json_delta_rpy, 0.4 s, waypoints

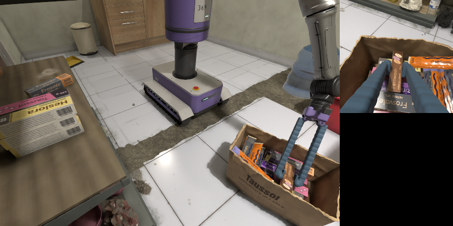R 908 -151 158, 24 -60 -76, -93 -36 -1, 36. Camera 936 -778 825, -64 43 -63, 57 82 -1

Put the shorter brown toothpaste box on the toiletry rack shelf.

{"arm": {"position": {"x": -15.8, "y": -7.1, "z": 128.6}, "rotation": {"roll": 0.1, "pitch": 0.5, "yaw": -0.4}, "grip": 0.16}}
